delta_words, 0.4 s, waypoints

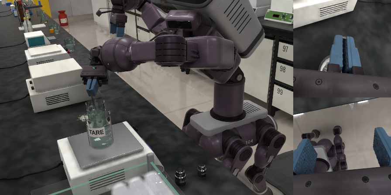R -183 349 1617, -17 98 -7, -42 0 91, 94. L -228 419 1008, -12 45 -89, -99 -1 13, 5. Camera 574, -3 42 91, 100 7 0

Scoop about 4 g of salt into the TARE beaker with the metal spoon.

R up 1 L left 1 down 10 near 10 tipaway 11 tipright 1 close 5
